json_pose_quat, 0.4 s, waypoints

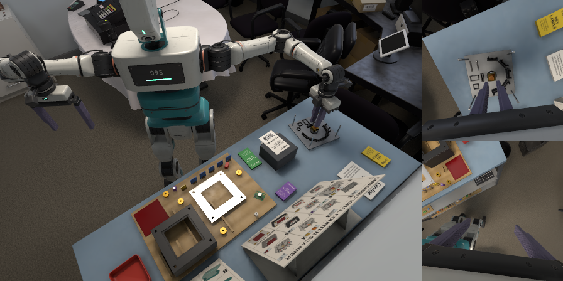R 330 -304 306, 0 0 -100, -1 -100 0, 128. L 169 662 83, 1 1 -100, 93 38 1, 22. Base. Camera 929 248 930, -62 -6 -78, 0 100 -7
{"right": {"position": [0.330, -0.304, 0.306], "rotation": [0.002, 1.000, -0.004, 0.001], "gripper": 0.128}, "left": {"position": [0.169, 0.662, 0.083], "rotation": [0.001, 0.559, 0.829, 0.004], "gripper": 0.022}, "base": [0.000, 0.000, 0.000]}

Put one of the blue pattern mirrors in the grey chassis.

{"left": {"position": [0.227, 0.534, 0.100], "rotation": [0.000, 0.533, 0.846, 0.002]}}
